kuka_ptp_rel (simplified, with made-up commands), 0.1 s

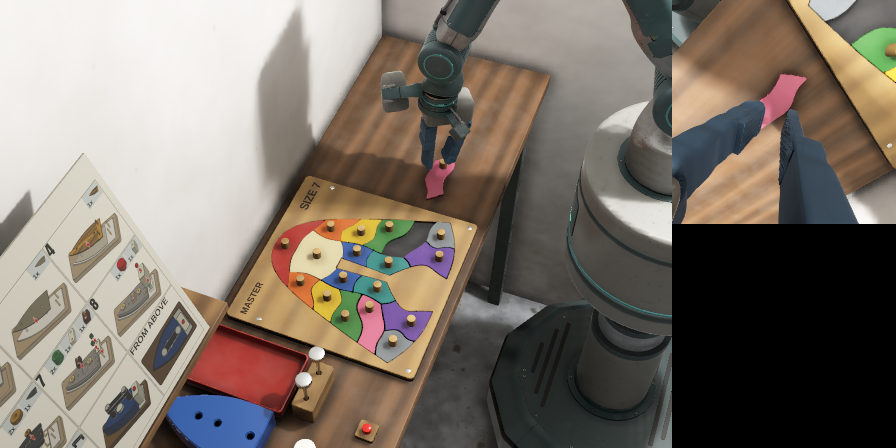R joints -9 27 132 6 18 59, 433 73 59, 5 4 -100, 82 56 6, 22. Torso joints 173. Camera 76 1197 1336, 28 -56 -78, -92 -39 -5

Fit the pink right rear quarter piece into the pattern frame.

PTP_REL {A1 0.85, A2 0.02, A3 0.41, A4 -0.16, A5 -0.72, A6 -1.99}
